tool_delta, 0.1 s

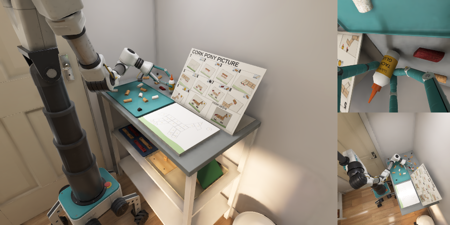R 12 479 1059, 83 56 -2, 2 1 100, 19, tips 0 -40 199, 4 2 200, -4 2 200. Base. Camera 532, 0 55 84, 100 0 0

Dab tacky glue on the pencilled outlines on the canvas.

R506500504500500500510t500514498i481490491m519490491 B500500500
